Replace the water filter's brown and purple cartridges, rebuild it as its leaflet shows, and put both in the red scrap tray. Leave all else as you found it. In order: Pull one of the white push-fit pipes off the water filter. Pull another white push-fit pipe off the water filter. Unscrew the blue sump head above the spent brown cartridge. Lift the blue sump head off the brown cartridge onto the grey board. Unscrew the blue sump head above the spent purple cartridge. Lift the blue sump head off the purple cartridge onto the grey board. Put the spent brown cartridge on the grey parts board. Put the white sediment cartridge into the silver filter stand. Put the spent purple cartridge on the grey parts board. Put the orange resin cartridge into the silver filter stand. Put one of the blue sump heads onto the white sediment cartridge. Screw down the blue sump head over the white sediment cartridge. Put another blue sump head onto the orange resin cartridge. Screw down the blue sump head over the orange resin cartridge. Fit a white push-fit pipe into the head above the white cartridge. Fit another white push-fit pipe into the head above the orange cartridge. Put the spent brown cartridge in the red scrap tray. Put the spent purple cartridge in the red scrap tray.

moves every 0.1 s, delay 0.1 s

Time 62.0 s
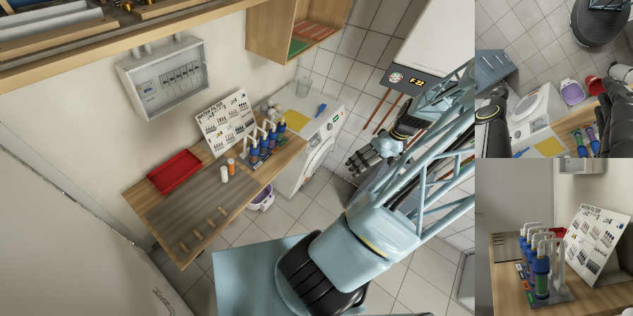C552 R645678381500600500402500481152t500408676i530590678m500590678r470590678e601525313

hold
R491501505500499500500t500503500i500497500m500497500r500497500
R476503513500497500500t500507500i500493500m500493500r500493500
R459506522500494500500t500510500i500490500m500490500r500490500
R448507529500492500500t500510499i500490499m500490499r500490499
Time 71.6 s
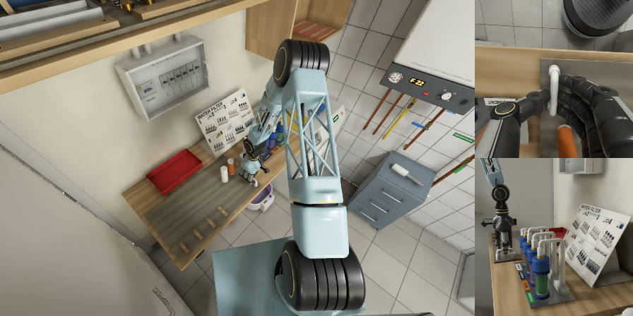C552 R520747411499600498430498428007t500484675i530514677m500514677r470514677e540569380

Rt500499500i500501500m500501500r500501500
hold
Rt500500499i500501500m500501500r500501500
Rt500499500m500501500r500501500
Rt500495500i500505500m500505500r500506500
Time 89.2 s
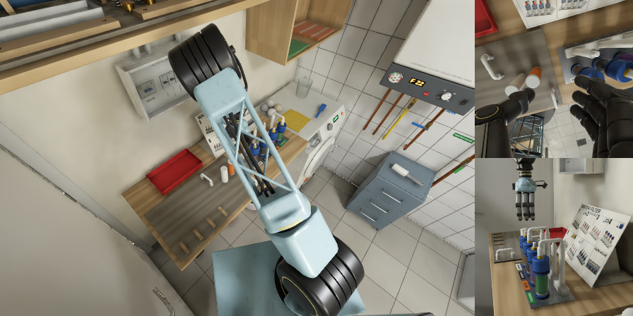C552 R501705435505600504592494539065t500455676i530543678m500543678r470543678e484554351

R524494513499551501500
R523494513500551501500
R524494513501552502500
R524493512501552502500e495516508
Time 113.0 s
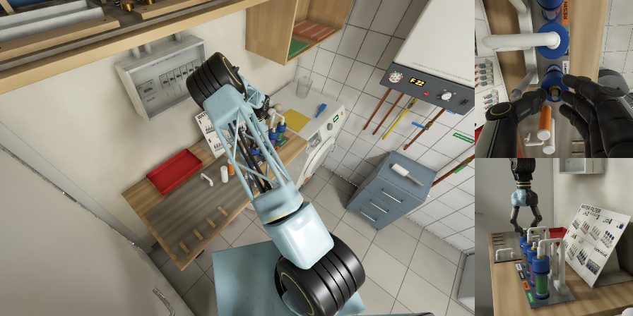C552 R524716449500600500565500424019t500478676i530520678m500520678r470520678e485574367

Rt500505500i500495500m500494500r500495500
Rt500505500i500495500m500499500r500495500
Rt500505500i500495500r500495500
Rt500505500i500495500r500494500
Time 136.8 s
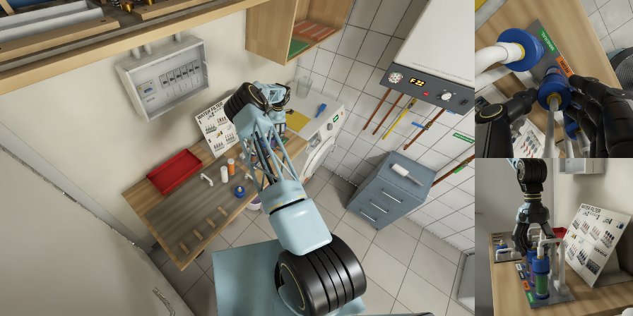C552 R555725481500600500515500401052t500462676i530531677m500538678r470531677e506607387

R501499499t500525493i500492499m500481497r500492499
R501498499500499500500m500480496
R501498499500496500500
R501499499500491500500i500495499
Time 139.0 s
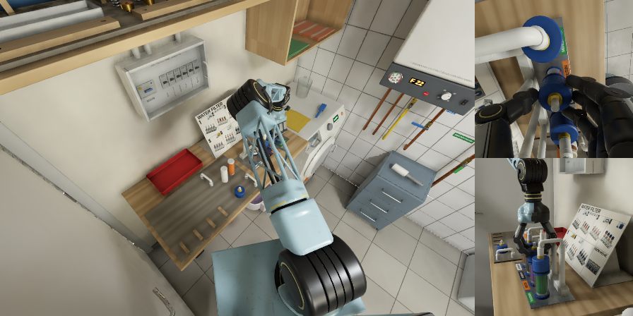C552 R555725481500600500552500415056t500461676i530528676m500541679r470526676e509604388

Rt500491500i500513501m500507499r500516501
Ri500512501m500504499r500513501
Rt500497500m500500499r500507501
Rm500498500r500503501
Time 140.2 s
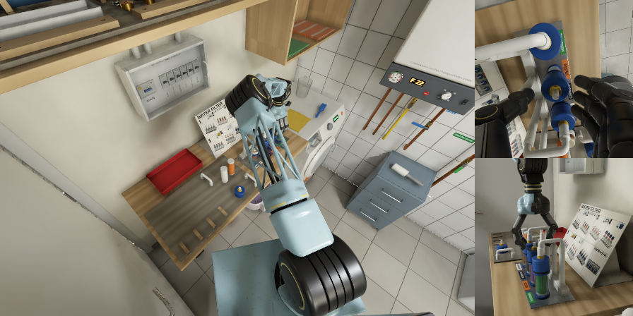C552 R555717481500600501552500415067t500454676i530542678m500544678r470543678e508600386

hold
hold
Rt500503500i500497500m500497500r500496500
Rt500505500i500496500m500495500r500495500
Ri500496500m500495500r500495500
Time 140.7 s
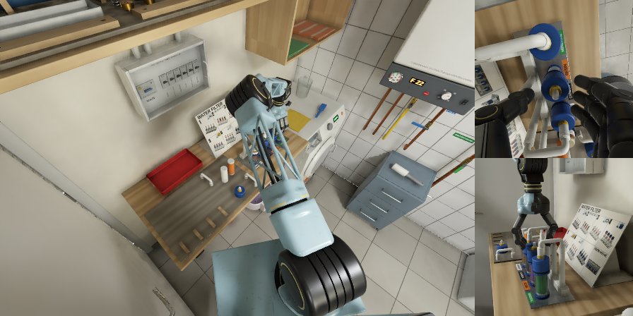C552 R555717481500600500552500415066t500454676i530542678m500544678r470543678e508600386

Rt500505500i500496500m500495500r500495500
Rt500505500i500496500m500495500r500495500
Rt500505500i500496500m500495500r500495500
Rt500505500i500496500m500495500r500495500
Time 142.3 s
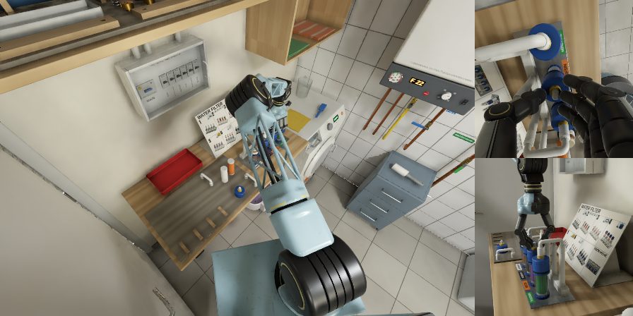C552 R555717481500600500552500415019t500476676i530522678m500519678r470518678e508600386

Rt500504500i500494500m500499500r500495500
Rt500504501i500495500r500495500
Rt500504501i500495500m500501500r500495500
Rt500505500i500494500r500495500
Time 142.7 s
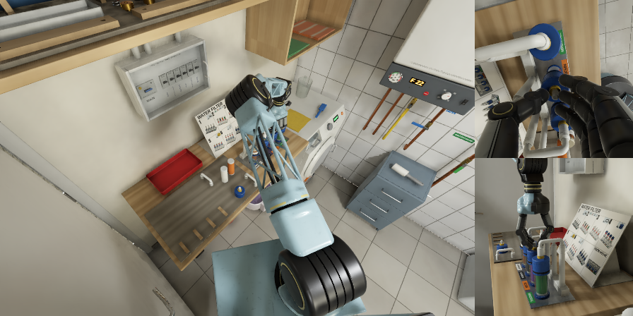C552 R555717481500600500552500415014t500481676i530515678m500518679r470512678e508600386

Rt500506500i500494500r500495500
Rt500506500i500494500
Rt500506500
R500500501t500504498i500498499m500496499r500498499
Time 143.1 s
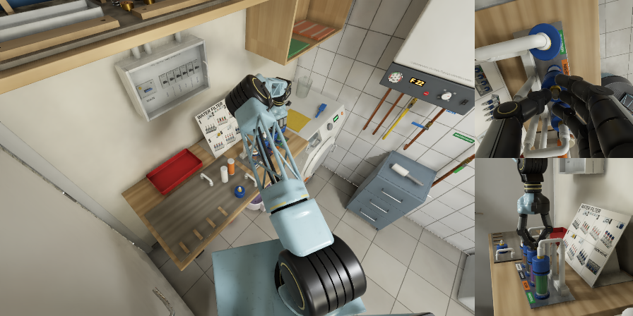C552 R555717481500600501552500415010t500486677i530509678m500519679r470507678e508600386

R500500502t500512494i500494497m500491497r500493497
Rt500520489i500490495m500486495r500489495
R500500501t500521488i500490495m500484494r500489495
R500499500500491500500t500520489i500493497m500482494
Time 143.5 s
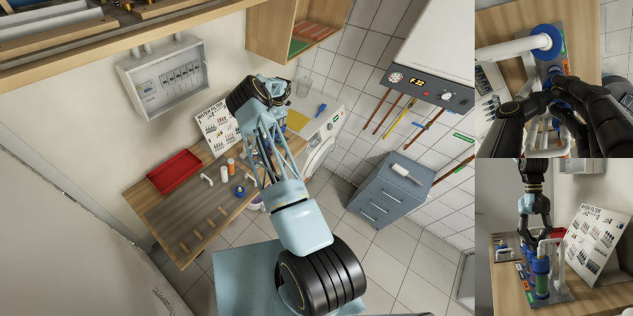C552 R555717482500600500552500415006t500489675i530503676m500519679r470501676e508600386

R500499499500476500500t500519490
R500499498499463500500m500481493e513486500
R500499498499456500500e527476501
R500499498500453501500
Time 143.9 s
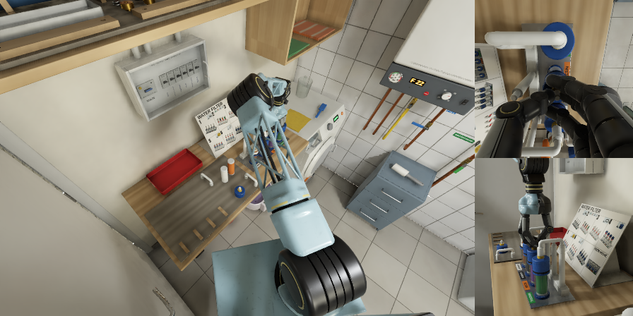C552 R555717482501600500579499438005t500491674i530496673m500520679r470494672e514595387

R501499498500453501500
R501499498500453501500
R501499498500452500500
R502499498500451501500
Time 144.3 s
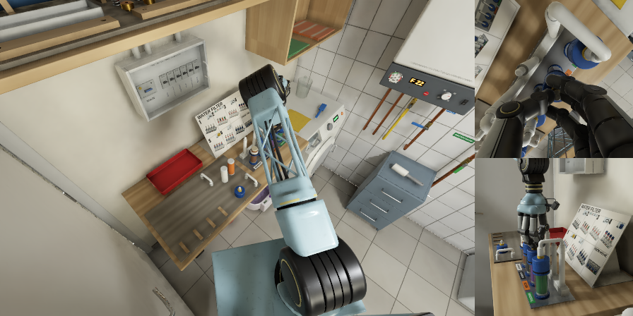C552 R555717481500600500600500491005t500491674i530496673m500520679r470494672e519590387

R503499498500451500500
R503499498500451500500
R504499499500451501500
R504499499499451501500
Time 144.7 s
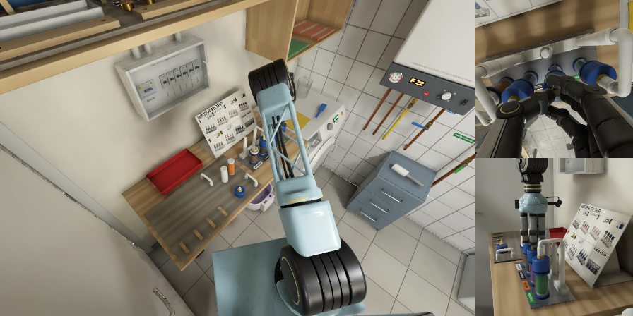C552 R555717480501600500583499556005t500491674i530496673m500520679r470494672e525586386

R504499500499451500500
R504499500500450500500
R504499501500450501500e520495500
R505500502499449501500
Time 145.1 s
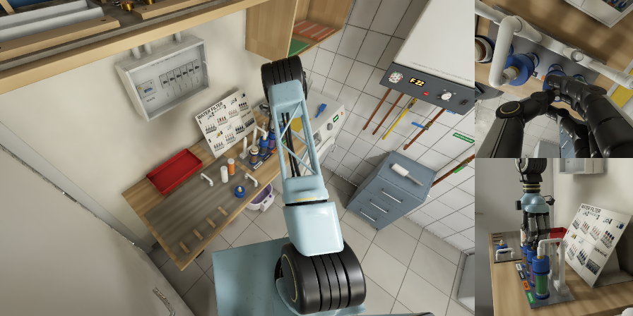C552 R556717479500600500520500598005t500491674i530496673m500520679r470494672e535582386

R504500502499449500500t500518491m500480493r500499500
R504499503500449500500
R504500503500449500500
R504500503500448500500
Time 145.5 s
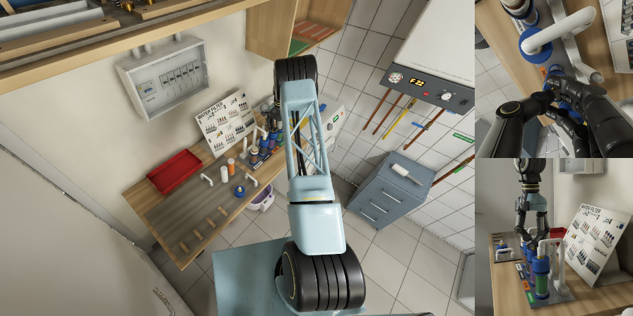C552 R557717479500600500452500588006t500491674i530496673m500520679r470493672e543581386

R503500504500448500500
R502500504499449500500i500499500m500479492
R502500504499449500500
R501500504500449500500
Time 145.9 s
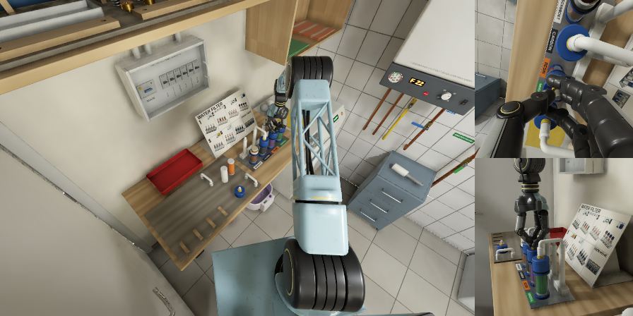C552 R558716480500600500409500543005t500491674i530496673m500520679r470493672e550581386

R500500504500449500500e517504500
R500500504500449500500m500477492e516505500
R499500504500448500500e517505500
R499500503500450500500
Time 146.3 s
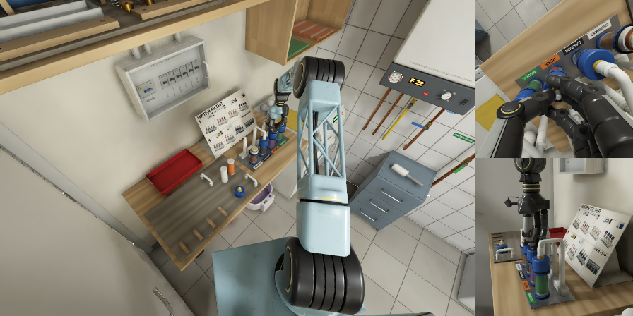C552 R558716481500600500404500473005t500492674i530495673m500521679r470493672e558582385

R499500502500454500500
R499500502500467500500
R499500501500483500500t500516492m500476491r500499500
hold
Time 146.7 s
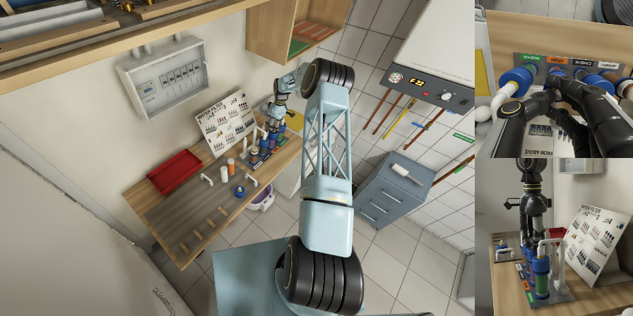C552 R558716482500600500439500420005t500492674i530495673m500521679r470493672e565585385

R500500500
hold
Rt500512494m500481493
R500500500500504500500t500504498m500493498
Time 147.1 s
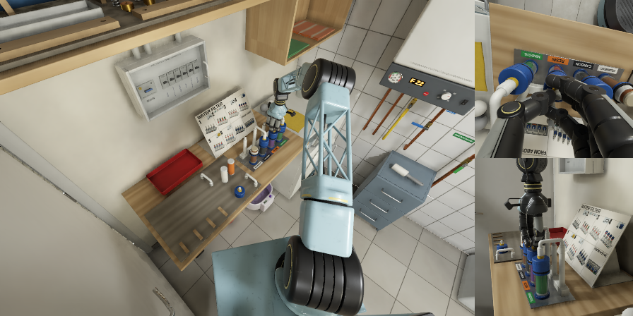C552 R558716482500600500441500420005t500492674i530495673m500521679r470492672e565585385

R500500500500510500500t500499500m500500501r500501500
R500500499501522499500i500501500m500501500
R500500498501534499500t500499500i500502500r500502500
R500500498500543500500m500500499r500502500
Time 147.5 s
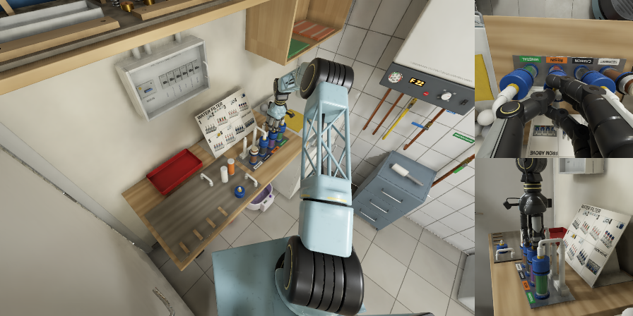C552 R558716482500600500425500434009t500490675i530495673m500523680r470493672e563584385

R500500498500548500500t500498499i500504500m500502499r500504500
R500500498500550500500t500493500i500512503m500505500r500512503
R499500498500551500500t500486500i500519504m500508499r500521504
R499500497500551500500t500487501i500519504m500506499r500519504
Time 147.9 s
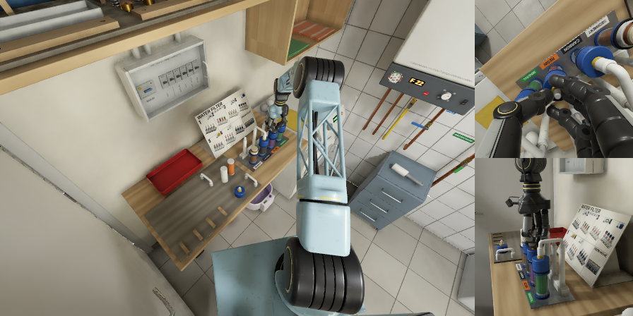C552 R558716481500600500400500495017t500486675i530503674m500526679r470501674e557582385

R500500497500551499500t500492501i500514503m500502499r500516503
R499499498500551499500t500497501m500499500
R498499499500551500500i500504501m500498500r500506501e476500500
R498500499500550500500m500497500
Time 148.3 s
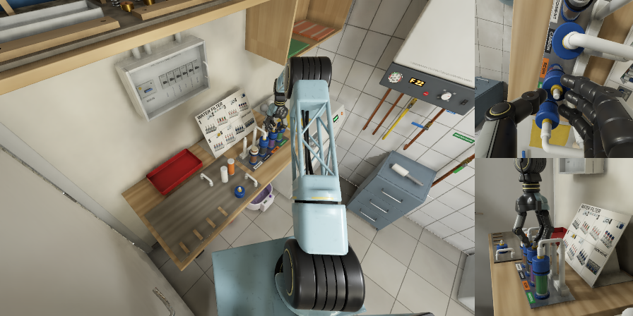C552 R557716480500600500428500569030t500476676i530520678m500529678r470520678e546581386

R498500499500550500500m500497500
R498500499500550500500m500497500
R498500499500551500500m500497500
R498500500500551499500m500497500
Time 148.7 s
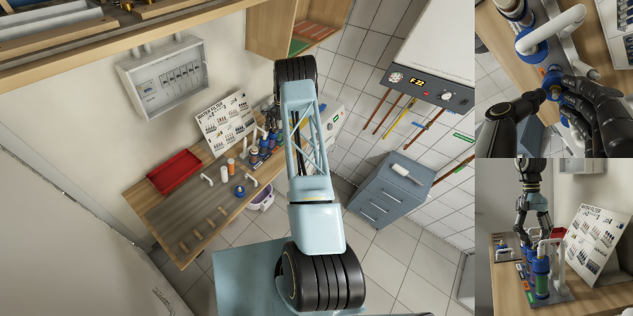C552 R556716480499600500491500600026t500476676i530521678m500526678r470522678e538582386

R498500501500550499500m500497500
R499500501501549499500m500497500
R499500500501549500500
R499500500501549500500
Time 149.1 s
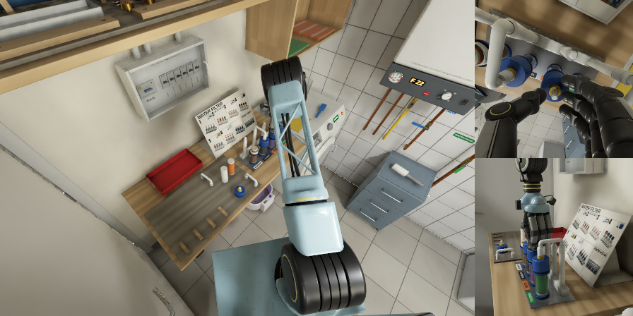C552 R556716480500600500550500587023t500476676i530521678m500523678r470522678e532584386

R499500501500549500500
R499500501500548500500
R500500501500548500500e482510501
R500500501500548500500
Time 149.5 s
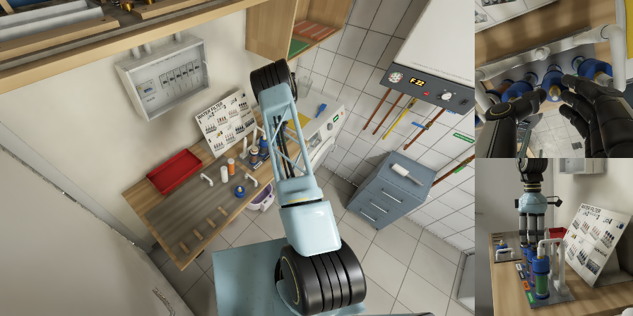C552 R555716480500600500596500527023t500476676i530521678m500522678r470522678e523587386

R500500501500548499500
R500500501500547499500
R500500501501547500500
R500499501501546500500e483512500
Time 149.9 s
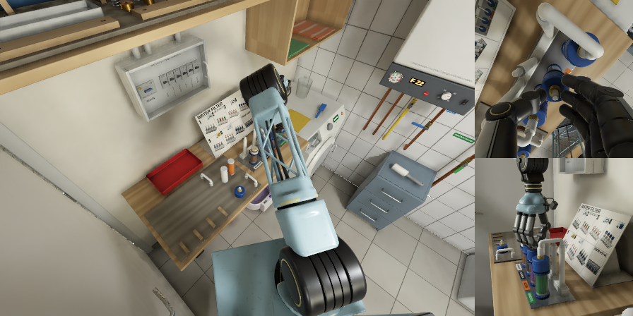C552 R555716481500600500592500461023t500476676i530521678m500522678r470522678e518591386

R501500500500546500500
R500501500500544500500
R501500500500540499500
R501500500500525499500e491508500
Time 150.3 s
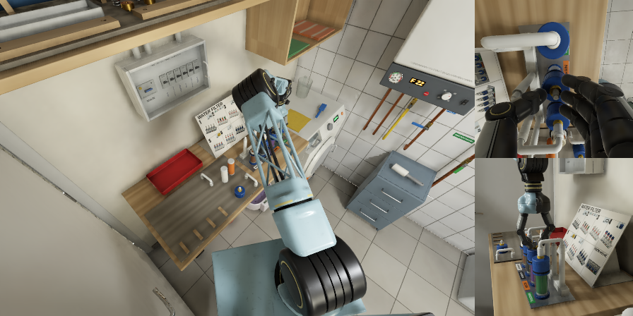C552 R555716481500600500553500415023t500476676i530521678m500522678r470522678e512596386

hold
hold
hold
hold
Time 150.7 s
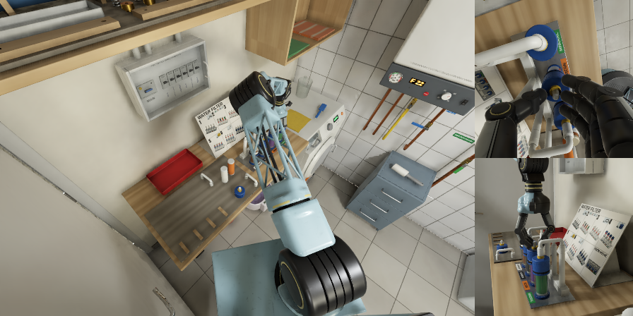C552 R555717481500600500545500411023t500476676i530521678m500522678r470522678e511597386

Rt500504500i500497500m500497500r500497500
Rt500505500i500495500m500495500r500496500
Rt500505500r500496500
Rt500505500i500495500m500495500r500496500
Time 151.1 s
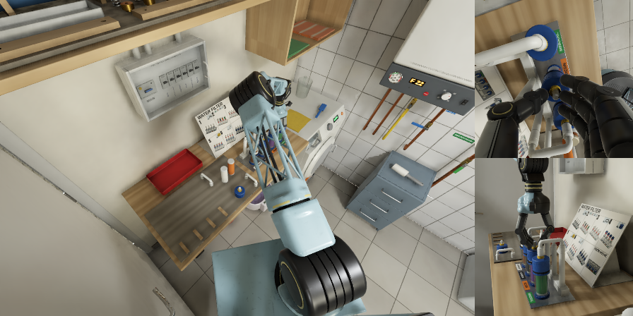C552 R555717481500600500546500411016t500479676i530518678m500519678r470519678e511597387

Rt500505500i500495500m500501500r500496500
Rt500505500i500495500m500501500r500496500
R500500500t500505500i500495500r500496500
Rt500505500i500495500r500496500
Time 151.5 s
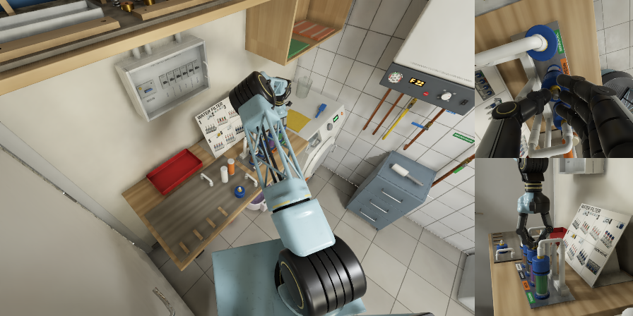C552 R555717481500600500546500411011t500485676i530512678m500519678r470514678e511597387

Rt500502500i500495500r500496500
Rt500499500r500495500
R500500500r500495500
R499500501t500506498i500498499m500496499r500499499
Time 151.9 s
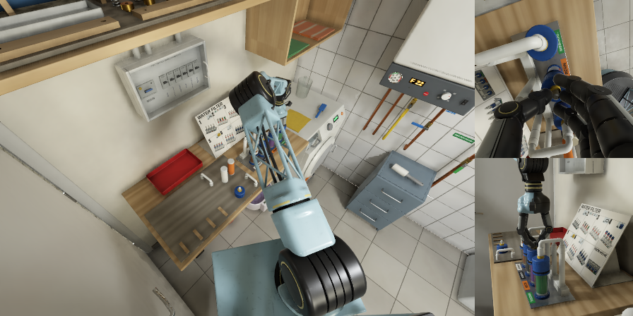C552 R555717481500600500546500411011t500485676i530507678m500519678r470508678e511597387

R499500502t500516493i500494497m500492497r500496497
Rt500523488i500490495m500487495r500492495
R500500500500492501500t500522488i500490495m500485494r500492496
R500499499500477501500t500520490m500483494
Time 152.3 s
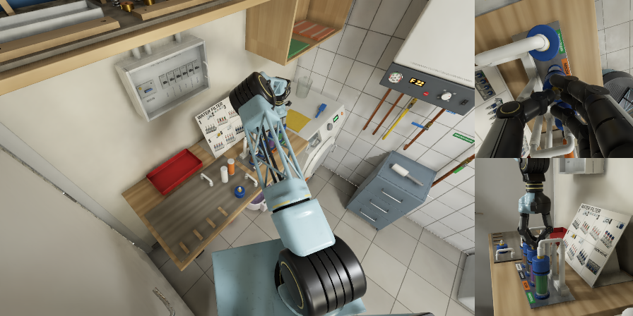C552 R555717482500600500549500413006t500492674i530498674m500521678r470501674e512597387

R500499497500463500500t500518491i500497499m500482494e512486499
R500499497500455500500e518481498
R500499497500452500500t500518490m500481493r500499500
R501499497500452501500
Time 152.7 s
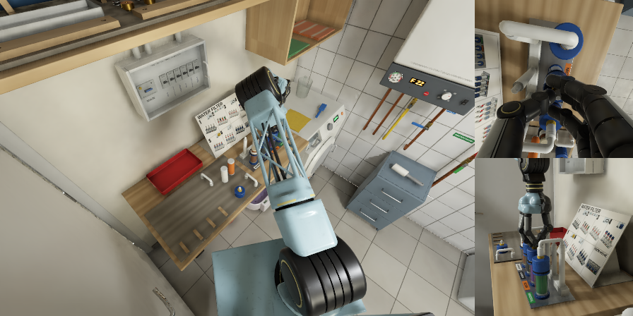C552 R554716481500600500588500453005t500492674i530495673m500521678r470499673e517592386

R501499497500452500500
R502499497500451500500
R502499498500451500500
R503499498500451501500
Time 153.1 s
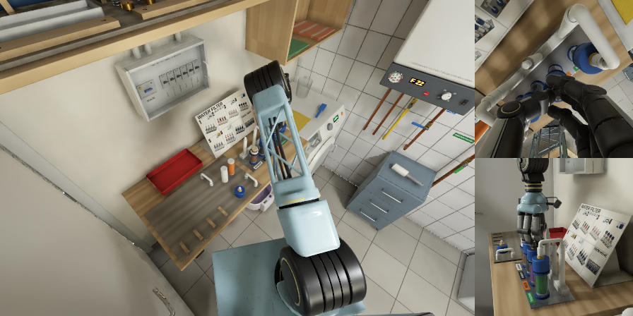C552 R554716480501600500599499510005t500492674i530495673m500521678r470499673e522588386

R503499499499452501500
R504499499500451500500
R504499500500451500500e516493499
R504499500500450500500
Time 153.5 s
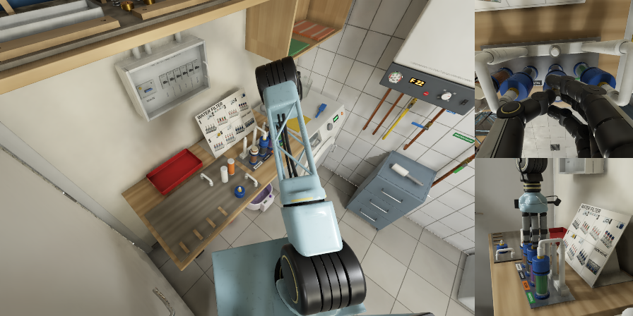C552 R555716479500600500571500570005t500492674i530495673m500521678r470499673e529584386

R504499501499449500500
R504499501500449501500
R504499502500449501500
R504499502500449500500
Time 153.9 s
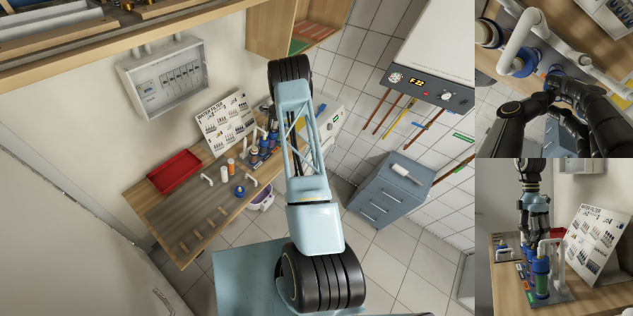C552 R556716479500600500510500600005t500492674i530495673m500521678r470499673e536581386

R504499503500449500500
R503499504500450500500
R502499504499449500500
R502499504500449500500
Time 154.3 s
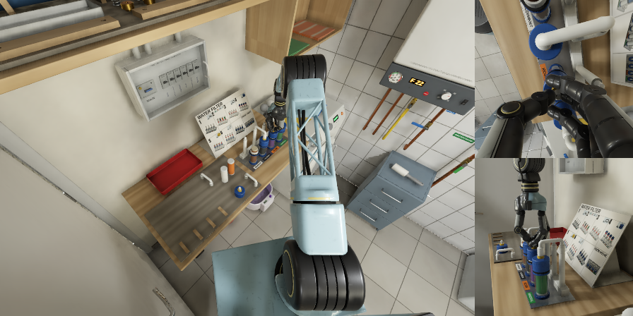C552 R557716479500600500436500577005t500492674i530495673m500521678r470499673e547580386

R501499504500449500500e519502500
R501499504500450500500e517503500
R500499504500449500500t500517491m500480493e517504501
R500499504500449500500
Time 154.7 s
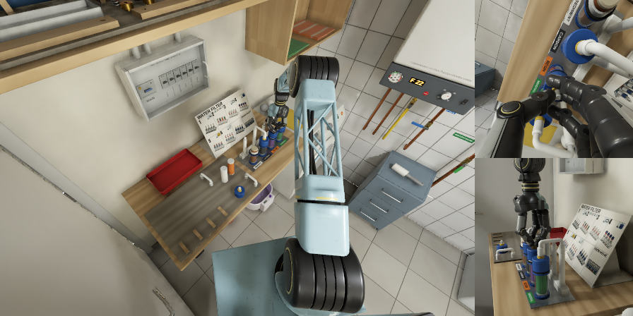C552 R558716480500600500402500517006t500492674i530495673m500521678r470499673e555581385

R499499504500449500500
R498499503500450500500
R498499503500453500500
R498499502500457500500
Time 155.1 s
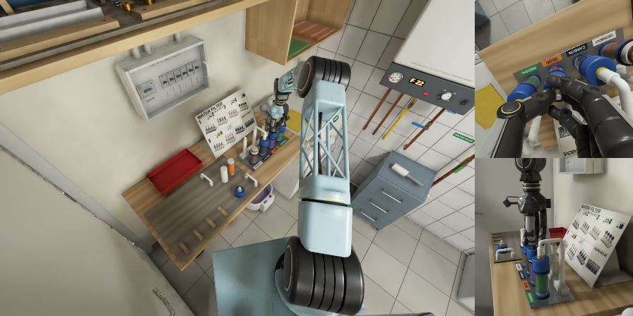C552 R558716481500600500410500457006t500492674i530495673m500521679r470499673e560582385

R499499501500471500500t500517492m500479492
hold
hold
hold
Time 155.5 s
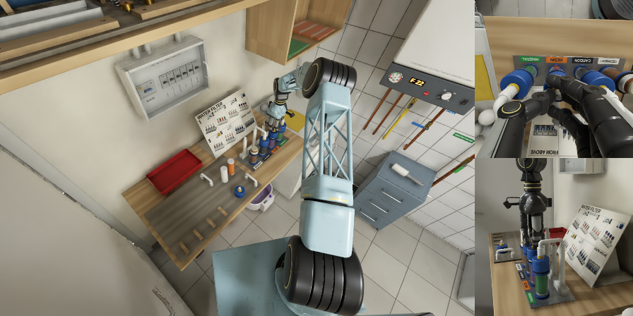C552 R558716482500600500429500430005t500492675i530495673m500521679r470499673e565584385

R500500499500504500500t500510495m500486496
R500500499500510500500t500502499m500497499
R500500498500522500500t500499500i500501500m500501500r500501500
R500500498500535500500
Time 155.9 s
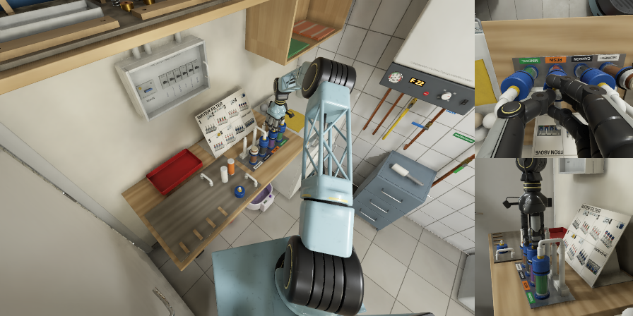C552 R558716482500600500422500437008t500491675i530495673m500522679r470499673e564584385

R500500497500544500500t500499500i500502500r500502500
R500500497500549499500i500502500m500501499r500502500
R500500497500550499500t500497499i500505500m500504499r500505500
R498500498500551500500t500489500i500515503m500507500r500513503
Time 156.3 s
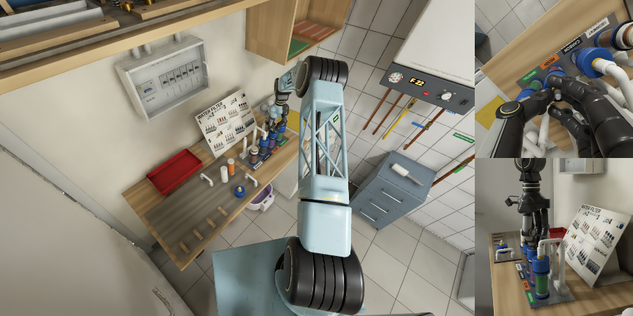C552 R558716481500600500400500494011t500489675i530497673m500524678r470501673e559582385

R499500498500550500500t500485500i500519504m500508500r500517504
R500500498500550500500t500489501i500518504m500504500r500515504
R499499498500550500500t500495501m500501500
R498499499500551500500i500506502m500498500r500505502
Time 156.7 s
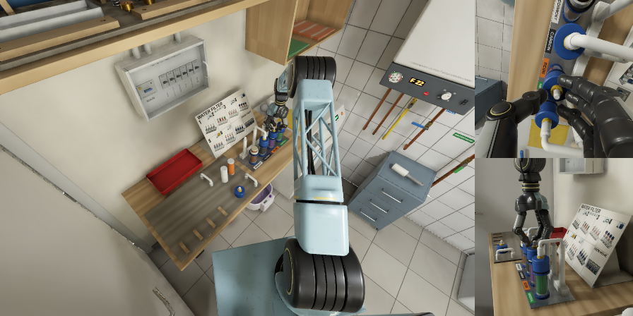C552 R557716480500600500421500561030t500477675i530517677m500531678r470518677e551581385

R498499499500551499500i500503501m500497500
R498500500500550499500i500502501m500497500e473502500
R498500500500550500500m500497500r500501500
R498500500500550500500m500497500
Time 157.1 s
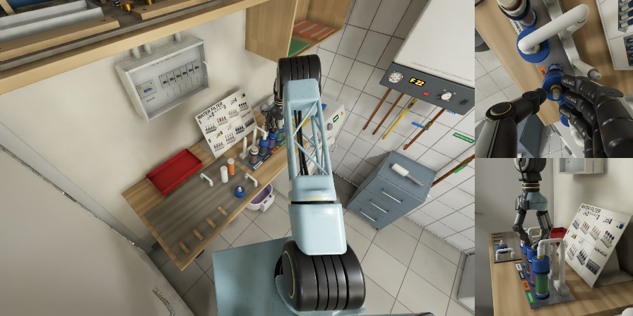C552 R556716480500600500489500599028t500476676i530521678m500527678r470521678e540581386

R499500500500551500500m500497500
R498500500500550499500m500497500
R498500501500550499500m500497500
R498500501501549499500m500497500
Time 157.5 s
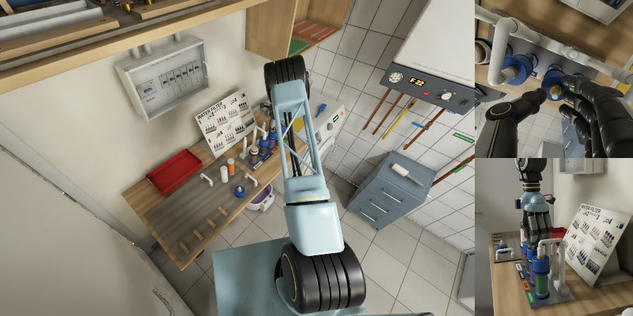C552 R556716480500600500549500587025t500476676i530521678m500524678r470521678e534582386

R500500501501549500500
R500500501501548500500
R500500501500548500500
R499500501500548500500
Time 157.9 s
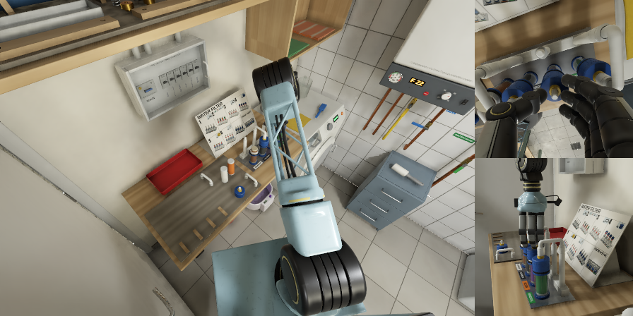C552 R555716481500600500596500528022t500476676i530521678m500522678r470521678e525586386

R500500501500548500500
R501500501500548500500
R501500500500548500500e482511500
R500501500500547499500
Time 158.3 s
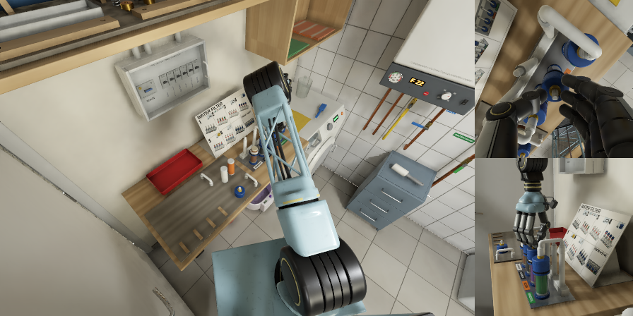C552 R556716481499600500592501462022t500476676i530521678m500522678r470521678e519590386

R499500501500545499500
R501500500500544500500
R502500500501534500500
R501499500501518500500
